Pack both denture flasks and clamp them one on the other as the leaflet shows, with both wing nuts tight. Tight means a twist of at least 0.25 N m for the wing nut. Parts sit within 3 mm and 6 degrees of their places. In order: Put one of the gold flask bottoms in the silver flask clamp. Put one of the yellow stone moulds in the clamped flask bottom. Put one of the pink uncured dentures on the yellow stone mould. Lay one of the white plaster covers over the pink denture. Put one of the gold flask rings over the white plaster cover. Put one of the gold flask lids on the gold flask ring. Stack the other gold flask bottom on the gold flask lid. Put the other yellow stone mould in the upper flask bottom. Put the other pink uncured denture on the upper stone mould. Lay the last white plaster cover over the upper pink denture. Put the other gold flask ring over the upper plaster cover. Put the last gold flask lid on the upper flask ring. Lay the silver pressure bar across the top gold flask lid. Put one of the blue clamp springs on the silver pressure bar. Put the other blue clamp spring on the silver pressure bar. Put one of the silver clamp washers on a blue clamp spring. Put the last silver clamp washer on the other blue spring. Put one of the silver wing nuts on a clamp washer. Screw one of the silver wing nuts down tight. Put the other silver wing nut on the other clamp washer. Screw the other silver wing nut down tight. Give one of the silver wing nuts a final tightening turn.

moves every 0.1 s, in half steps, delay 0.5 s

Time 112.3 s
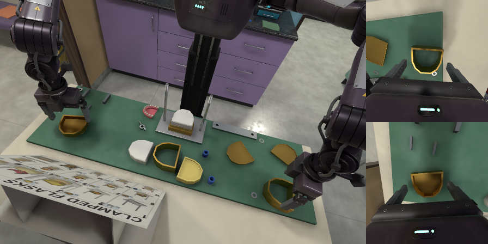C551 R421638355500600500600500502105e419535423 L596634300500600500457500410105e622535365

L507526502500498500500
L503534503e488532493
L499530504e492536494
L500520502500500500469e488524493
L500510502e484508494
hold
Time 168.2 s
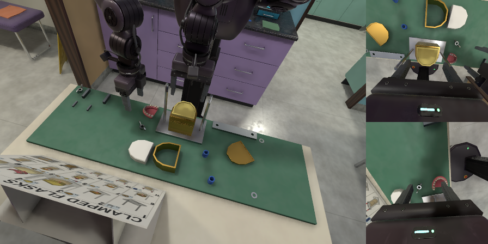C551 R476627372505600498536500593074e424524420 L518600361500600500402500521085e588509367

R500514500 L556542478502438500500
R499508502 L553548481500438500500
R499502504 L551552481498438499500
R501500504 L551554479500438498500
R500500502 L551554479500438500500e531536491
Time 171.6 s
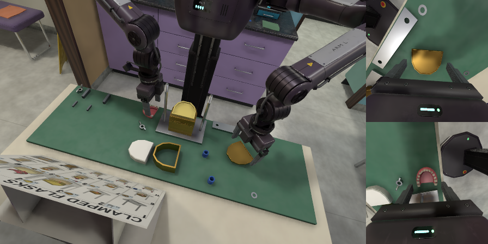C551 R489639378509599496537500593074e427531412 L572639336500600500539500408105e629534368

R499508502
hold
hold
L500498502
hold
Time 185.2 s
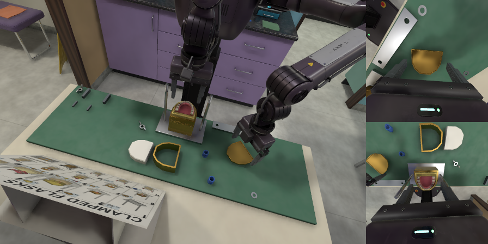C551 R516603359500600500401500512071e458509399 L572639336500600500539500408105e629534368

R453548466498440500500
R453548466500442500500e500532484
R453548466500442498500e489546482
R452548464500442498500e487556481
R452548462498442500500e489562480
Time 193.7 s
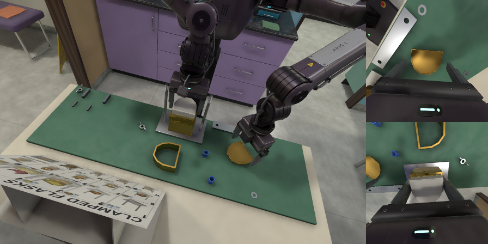C551 R517619361500600501402500522085e459517395 L572639336500600500539500408105e629534368

R492422485500474500500
R489454470500452500520
R486492460500442500500e525484500
R485518456500440500500e527496493
R483528455500440500500e528506487
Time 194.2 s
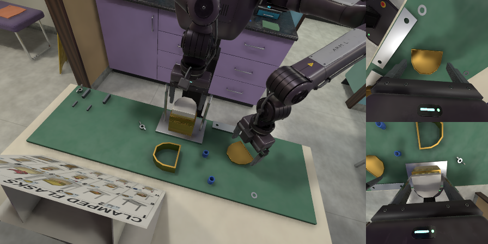C551 R517610361500600501402500522085e458512397 L572639336500600500539500408105e629534368

R484532459498438500500e527510485
R484534461498438500500e529512485
R484532459500438498500e531514484
R486532458500438498500
R486532458498438500500e528526481
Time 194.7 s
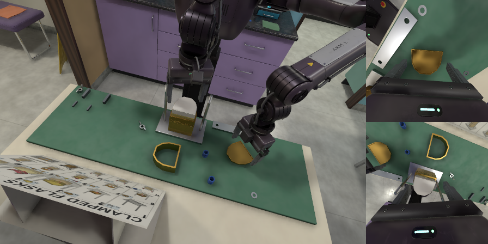C551 R514601352500600501402500479085e462505399 L572639336500600500539500408105e629534368

R483536457498438500500e521544474
R484544459500440500500e514558472
R486562466500448500500e511572470
R490576474498460499500e510580473
R493564487498476500500e508566482
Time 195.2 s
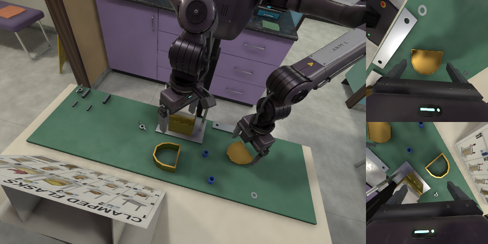C551 R510611339500600501431501428105e469508396 L572639336500600500539500408105e629534368

R496542499e506542490
R499522502e505524495
R499512504
hold
R499502502
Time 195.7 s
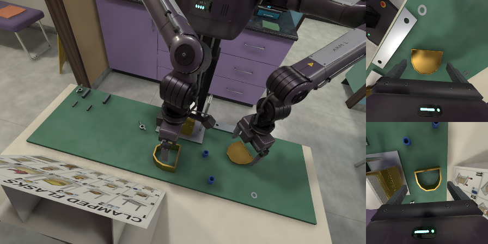C551 R507626328500600501476501403105e473524389 L572639336500600500539500408105e629534368

R499500502
hold
hold
hold
hold
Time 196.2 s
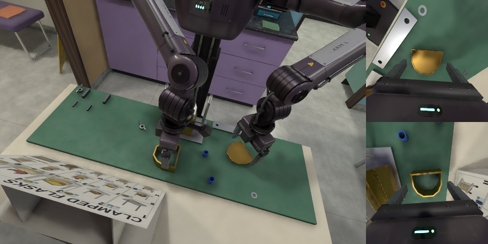C551 R506633327499600500480500402105e473530387 L572639336500600500539500408105e629534368

R497498505
hold
R497498503
hold
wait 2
R499508504
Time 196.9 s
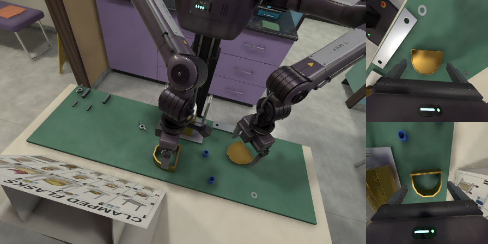C551 R506633327499600500479500402105e473530387 L572639336500600500539500408105e629534368

R499518504
R499528502
R499532502500500498500e505540495
R497530505e501536496
R497520503500500500469e507522496
R497510503e507512496
Re503510497
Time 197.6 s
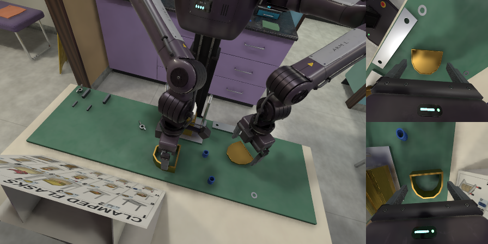C551 R506636327499600500479500402105e473531387 L572639336500600500539500408105e629534368

hold
hold
hold
hold
hold
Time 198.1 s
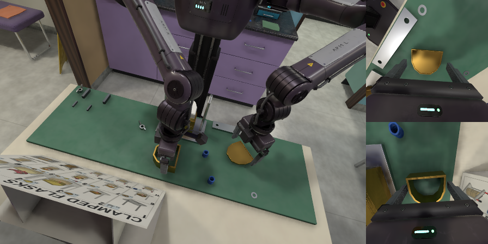C551 R506642327500600501480500402105e473537386 L572639336500600500539500408105e629534368

R499496502
R499484502
R499464504
R500432510500510500500
R504406517500522500500
R506400525500538500500
R508408531500554500500
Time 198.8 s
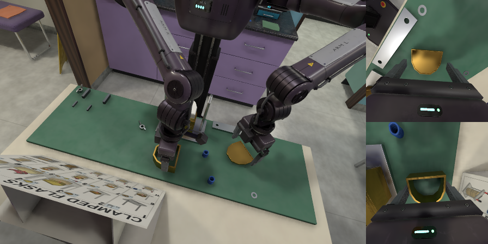C551 R506642327500600501480500402089e473537386 L572639336500600500539500408105e629534368

R508416533500560500500
R508422533500560500500e487460515
R508424535500560500500e495446520
R511422536500560500500e500440525
R511426538500560500500e500444525
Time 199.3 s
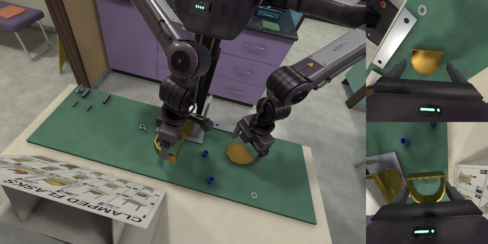C551 R507624330500600500463500407089e468527389 L572639336500600500539500408105e629534368

R512434542500560500500e500448527
R514444548500560498500e501450529
R513456554500560500500e494464524
R515476562500560500500e488476519
R517502568502558500500e486494510
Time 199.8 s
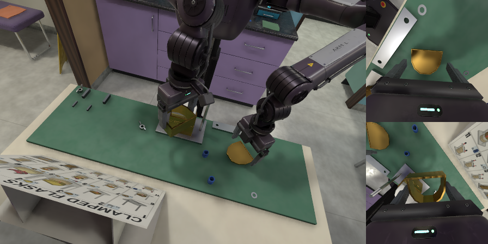C551 R510603339500600500418500443089e463513395 L572639336500600500539500408105e629534368

R514540556502544500500e486522491
R511568536500528500500e492540477
R507562519e499534480
R499540506e503522487
R499524504e502514491
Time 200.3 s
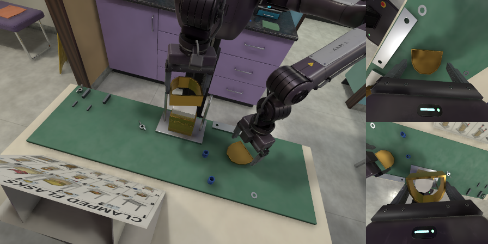C551 R514590352500600499400500498089e460501402 L572639336500600500539500408105e629534368

R499514504e502510493
R499508504e502510493
R499504502e501506496
Re501502498
R499498502500502500500
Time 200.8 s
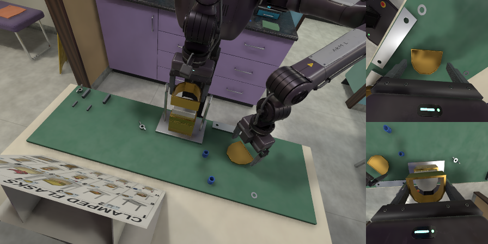C551 R517604361500600500402500521089e458508399 L572639336500600500539500408105e629534368

hold
hold
hold
R499498504
R501502506
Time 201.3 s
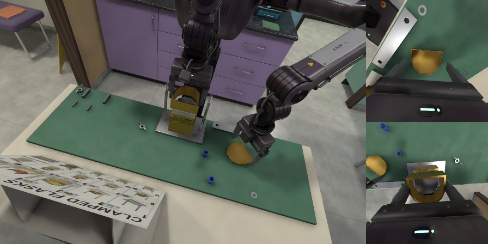C551 R517608361500600500402500521089e458510398 L572639336500600500539500408105e629534368

R501504506
R499506504
R499506502
R499506502
R499506502
R497506503
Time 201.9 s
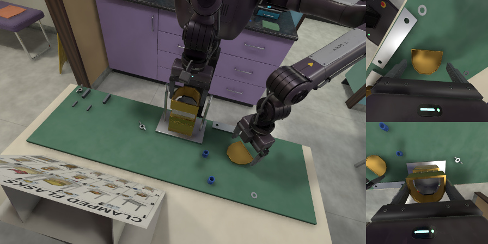C551 R517609361500600500402500522089e458511398 L572639336500600500539500408105e629534368

R497506503
R497506503
R499506502
R499506504
R499506504
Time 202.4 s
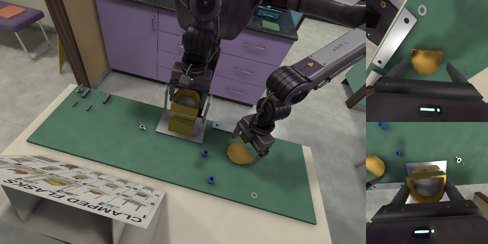C551 R518611361500600500402500522089e459512397 L572639336500600500539500408105e629534368

R499506502
R499506502
R499508502
R499508502
R499506504
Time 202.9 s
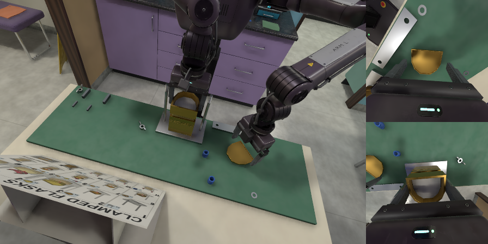C551 R517614361500600500402500522089e459514396 L572639336500600500539500408105e629534368

R499504504
hold
hold
R497500503500500500500
hold
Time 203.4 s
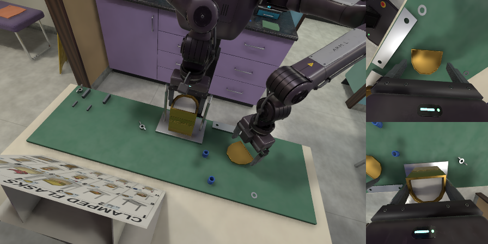C551 R517617361500600500402500522089e459516395 L572639336500600500539500408105e629534368

hold
R499496502
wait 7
R499498504500500500514 L497510505
R499498504500500500507 L497524505
L497528503
L497526503500500500469
L497514503
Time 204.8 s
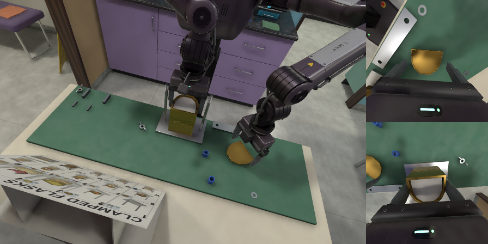C551 R517617361500600500402500522089e459516395 L572639336500600500539500408105e629534368

L499504502
hold
hold
hold
hold
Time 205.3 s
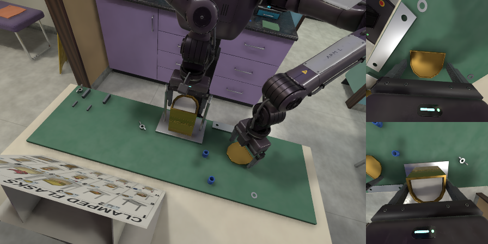C551 R518617361500600500402500522103e459516395 L572645336500600500539500408105e627537367

hold
hold
hold
R499498502 L499496502
R499488502 L499484502
R499472502 L497466505500502500500
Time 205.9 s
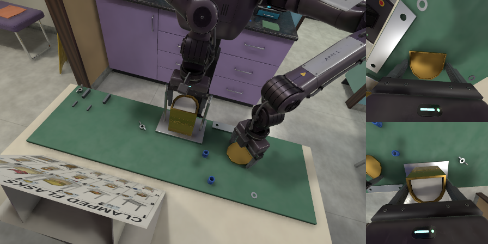C551 R517617361500600500402500522096e459516395 L571646336500600500540500408092e627537367

R497444505 L487444507498516500500
R498416507 L476426512498534500500
R495396505 L469418516500548500500e484454500
R486394503500500500460e499440537 L463420519500556500500e477452499
R452434495500504500460e480458536 L461424518500558500500e477458499
R417486487500506500460e457492527 L462424520500558500500e475460500
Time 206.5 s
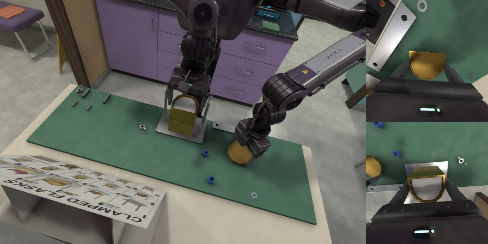C551 R517615361500600500402500522096e459514396 L571643336500600501539500408089e628536367

R399530483500506500460e447518519 L459424518500558500500e476458502
R395554482500506500461e448530513 L459424518500558500500e474458502
R397562484500506500500e453534509 L462424520500558500500e472458505
R399562483500506500500e459534510 L462424520500558500500e467446510
R397560484500506500500 L462428522500558500500e463440515
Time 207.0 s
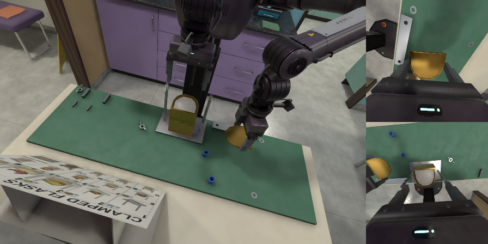C551 R513591361500600500403500523093e455501405 L563623340500600500494500400089e625524368

R400560485498506500500 L460432522500558500500e463448515
R413560488498506500500e464552505 L454442522500558500500e459460510
R432558492e471554499 L448452523500556500500e454468507
R460546495e484542494 L441462527500556500500e450474504
R485530499e492536492 L437472530499558502500e445478503
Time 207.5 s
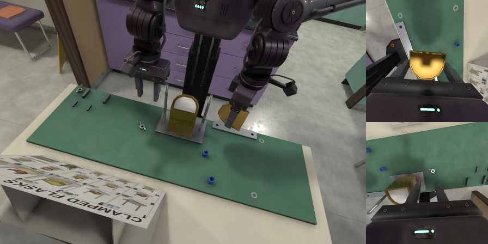C551 R485605355501600501404501529040e440508410 L552602345500600500441500419089e619511370

R500512502499502502500e498522492 L434482533499558502500e438482501
L430494535500558500500e432488498
R502498501500500500500 L430518533500556500500e427500495
L435542530500550500500e431516488
L460568520500532502500e453538474
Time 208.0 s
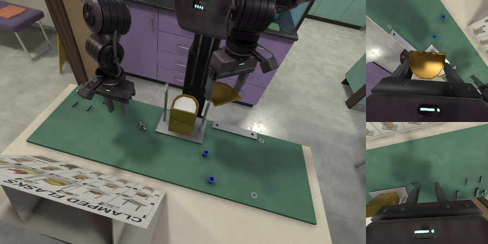C551 R463621352501600500405501532040e431520412 L538588351501600500407501463089e608500374

R502498501 L486582510500512502500
L503566503
L507540502
L507522502
L503514503
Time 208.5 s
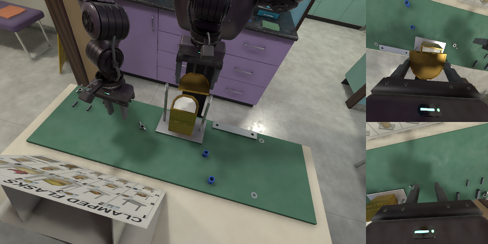C551 R463623352500600500406500533040e430523412 L519591360501600500401501517089e590498373

L501510504
L502506501
hold
L504498501
hold
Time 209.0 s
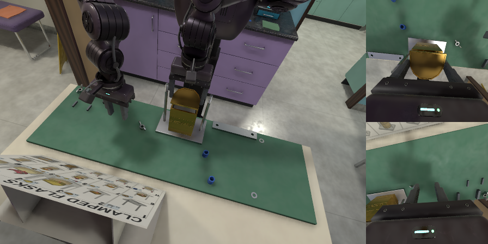C551 R463623352500600500406500533040e430523412 L517607360500600500403500522089e586507368

hold
hold
hold
hold
R506498501 L504496501
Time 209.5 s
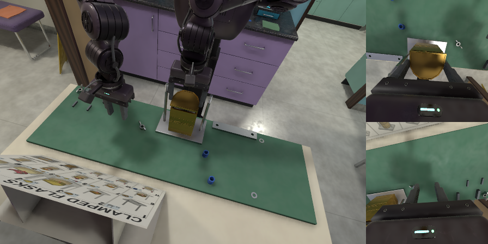C551 R463623352501600500406500533040e430523412 L517610360500600500403500522089e585508367

hold
L505496503
hold
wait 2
L503500503
L503504505
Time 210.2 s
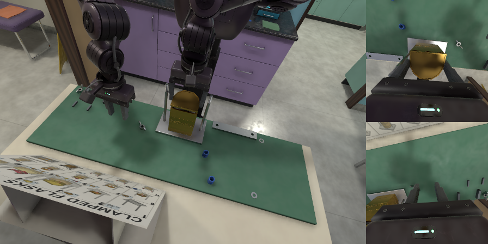C551 R463623352500600500406500533040e431523411 L517610360500600500403500522089e585508367

L503504505
L503504503
L502504501
L502504501
L502504501
L500504502
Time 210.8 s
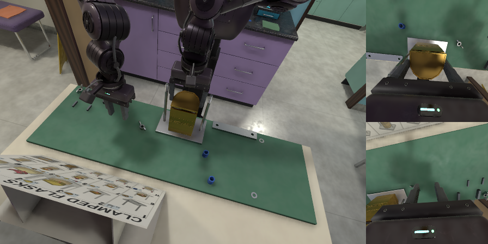C551 R463623352500600500406500533040e431523411 L517611361500600500403500522089e585508367

hold
hold
hold
L502496501
hold
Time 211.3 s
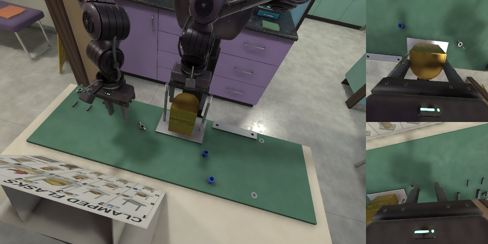C551 R463623352500600500406500533040e431523411 L518613361500600500403500522089e585510366

hold
hold
L502500501500500500514
L502500501500500500507
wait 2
L500496502
L501484504
L503466503
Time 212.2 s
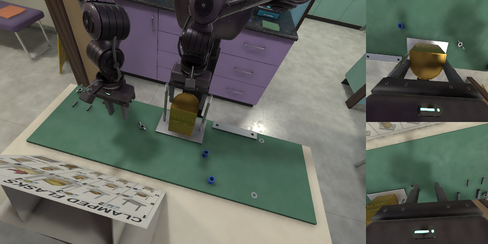C551 R463623352500600500406500533040e431523411 L517613361500600500403500522089e585510366

L503438505
L507412504500498500500
L517396504500494500500
L534400504500484500460e542456529
L569434504500464500460e566468525
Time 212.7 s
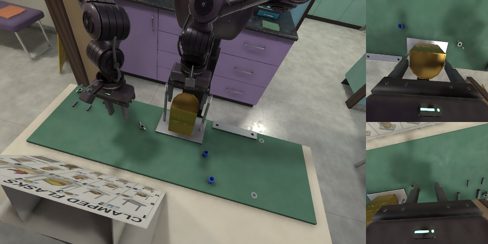C551 R463623352501600500406500533040e431523411 L517611361500600500403500522096e585509367

L596472505500448500460e586480524
L602504504500442500500e586502516
L593528502502442500500e575522504
L579548503502444500469
L567564504500444498500
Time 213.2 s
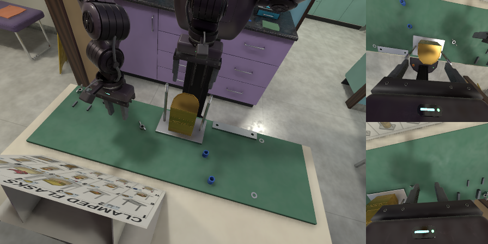C551 R463623352501600500406500533040e431523411 L521588361500600500401500516096e593498373

L559578504500444498500
L555588505500444500500
L553590506500442500500
L553590506500442500500
L552592504500444500500
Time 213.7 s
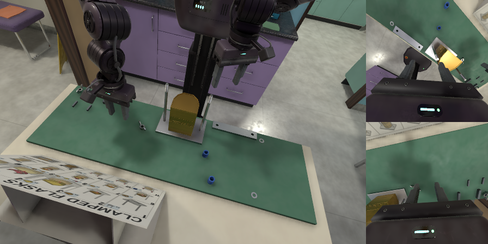C551 R464623352500600500406500533040e431523411 L546591362499600500407499463056e617500376

L548590505500446498500
L542584504498454499500e526564496
L532574503498464500500e527570500
L519552504500480500500e518552500
L509532502e501534496
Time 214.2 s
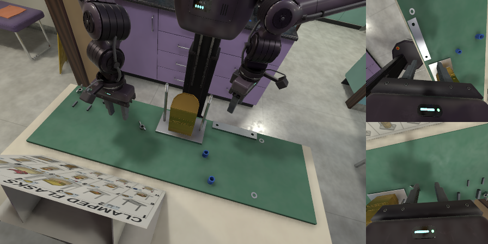C551 R464623352500600500406500533040e431523411 L561615362500600500441500419052e628516373

L500518500e497524495
L499510502e497518497
L500504502
L500502502
hold
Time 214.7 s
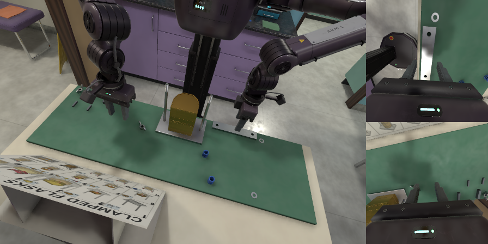C551 R464623352500600500406500533040e431523411 L571637363500600501475501403052e636533372

hold
hold
L499498502
hold
R499498502 L497498503
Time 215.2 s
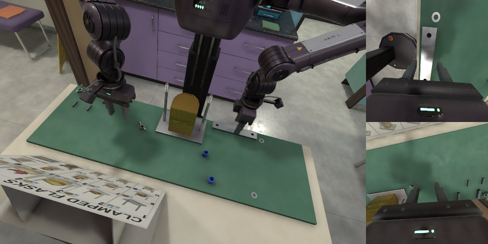C551 R464623352500600500406500533040e431523411 L572640363500600500475500403052e636536372

L497498503
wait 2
L500504502
L500512502
L501522504
L501528504498498500500
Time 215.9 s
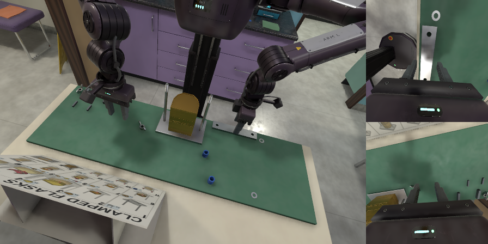C551 R464623352500600500406500533040e431523411 L571640363500600500475500403052e635536372

L499524502
L500514502500500500469
L500506502
hold
hold
hold
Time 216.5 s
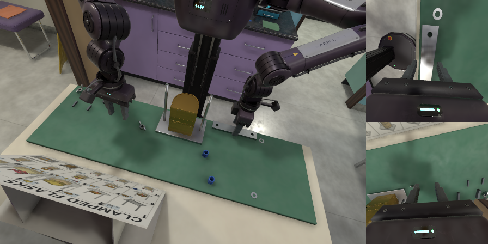C551 R464623352500600500406500533040e431523411 L571645363500600500476500403052e635539371

hold
L499496502
L499482502
L499462502
L500430502
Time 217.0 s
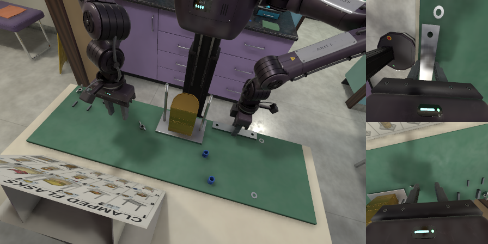C551 R464623352500600500406500533040e431523411 L571647363500600500476500403035e634540371

L501398504e514456517
L499378502500504500500e511442520
R499500504 L494374499500512500500e503432520
L482394500500532500500e487422513
L471420501500552500500e470426505
L467444502500560498500
